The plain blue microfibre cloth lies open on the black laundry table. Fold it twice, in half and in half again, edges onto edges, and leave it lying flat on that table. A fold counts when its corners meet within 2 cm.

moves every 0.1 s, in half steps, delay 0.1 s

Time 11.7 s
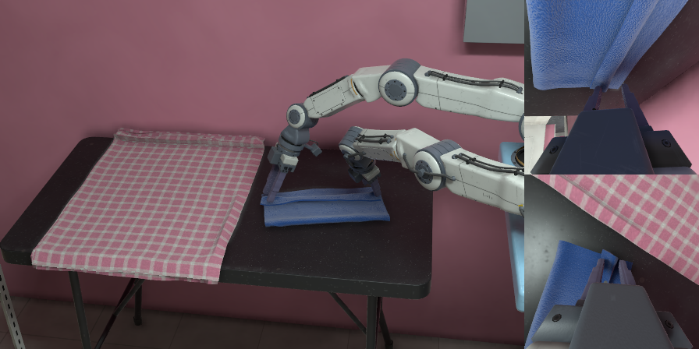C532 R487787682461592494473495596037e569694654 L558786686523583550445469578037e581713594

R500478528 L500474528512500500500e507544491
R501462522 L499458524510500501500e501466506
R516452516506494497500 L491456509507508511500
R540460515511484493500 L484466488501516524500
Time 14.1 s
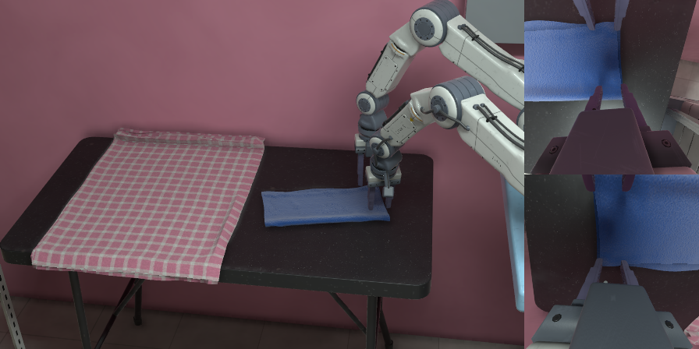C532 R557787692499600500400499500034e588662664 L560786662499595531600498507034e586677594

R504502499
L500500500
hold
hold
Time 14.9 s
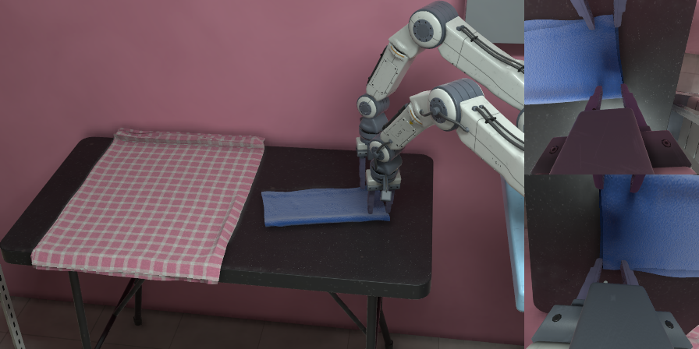C532 R557789691500600500400500498034e587664664 L559789661499595531600500504034e586678594

R498516498 L500518498500500500497
R498512500500502502497 L500514500
R498508500
R498506498500500500490 L498506498500500500490
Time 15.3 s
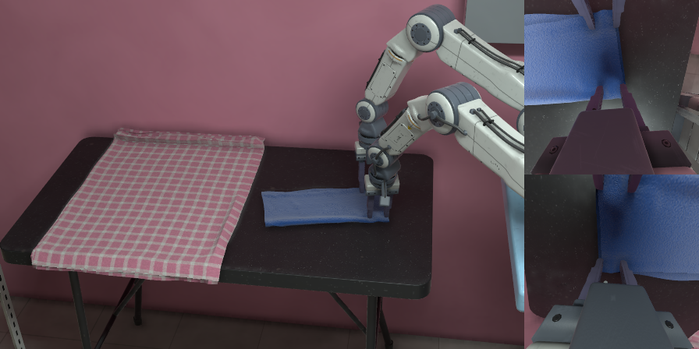C532 R557792690499600500400499499031e586666665 L559791661499595532600499504031e585681594

R496506499500500500490 L494506499500500500490
R494506499500500498490 L492506497498500500490
R492506499500500500490 L492506497498500500490
R492506499500500500494 L492506497498500500491
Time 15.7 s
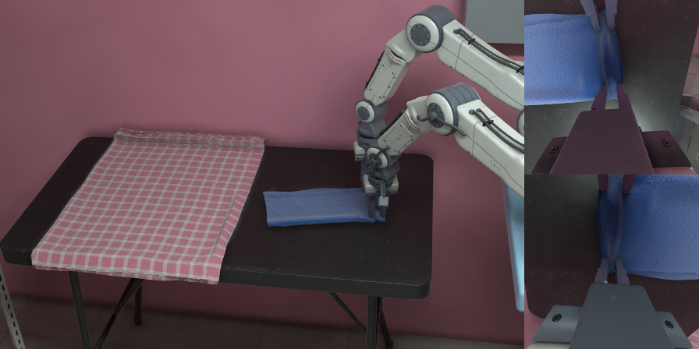C532 R556792690499600500400499499012e586666665 L558791661499595532600500503012e585681594

R490506497500500500494 L492506497500500500494
R490506497 L490506497500500500494
L492506497
hold
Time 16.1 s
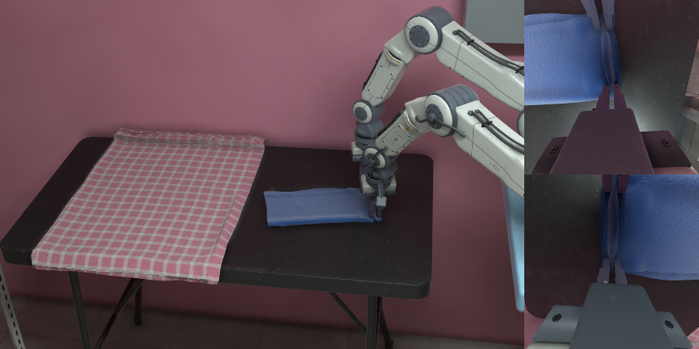C532 R554792690500600500400500499007e585667664 L556792661499595532600500503007e584682594

R494496501 L494496499
R490484499 L492484497
R484472500 L486472498
R482464498 L482464500
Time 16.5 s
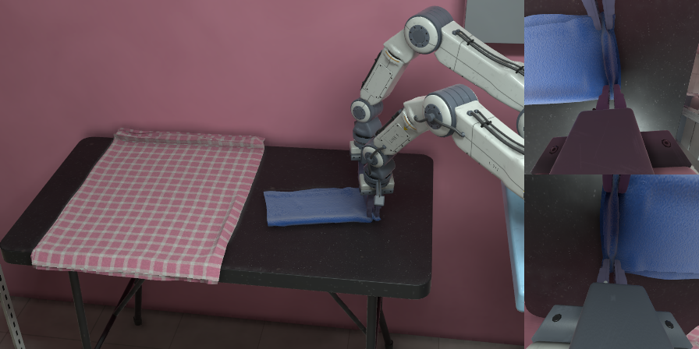C532 R553791690500600500400500499007e585666664 L555790661499595532600500503007e584681594

R486472500 L484472500
R492484499 L490484501
hold
L500498500
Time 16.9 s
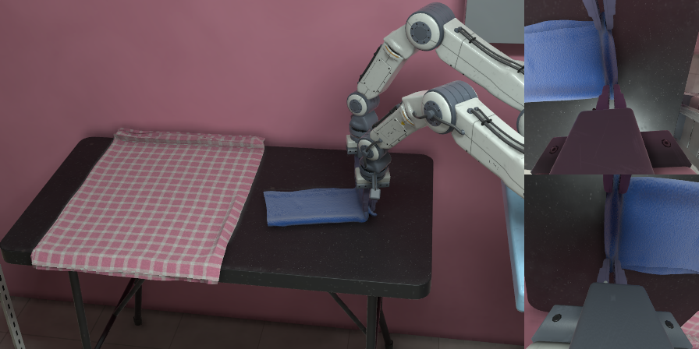C532 R551786690500600500400500499007e585664662 L553786661499595531600500503007e583679592

hold
R500498500 L500498500
R488484500 L490484499502500500500
R474462499502500502500 L476462501506500503500
